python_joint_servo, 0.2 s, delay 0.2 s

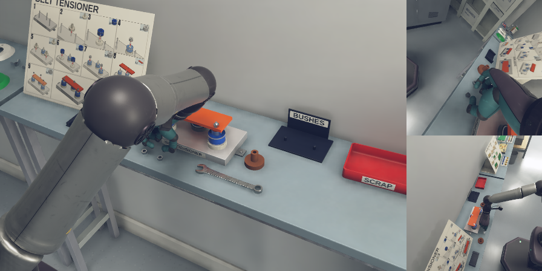R joints 37 44 44 87 9 65 -102, 528 39 909, 0 0 -100, -12 99 0, 11, tips 17 29 106, 18 65 108, 7 44 74, -10 40 66, -22 39 59. Torso joints 606. Base. Camera -100 -523 1641, 64 43 -64, 52 -85 -6
arm.servo_j([0.650, 0.761, 0.770, 1.510, 0.151, 1.133, -1.773])
arm.gripper.move(0.011)
arm.move_thumb(0.017, 0.029, 0.106)
arm.move_index(0.018, 0.065, 0.108)
arm.move_middle(0.007, 0.044, 0.074)
arm.move_ring(-0.010, 0.040, 0.066)
arm.move_little(-0.022, 0.039, 0.059)
torso.move(0.606)
base.move(0.000, 0.000, 0.000)

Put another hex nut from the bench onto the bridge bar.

arm.servo_j([0.636, 0.817, 0.752, 1.524, 0.125, 1.083, -1.805])
arm.move_thumb(0.017, 0.028, 0.106)
arm.move_middle(0.007, 0.044, 0.073)
arm.move_little(-0.021, 0.040, 0.059)
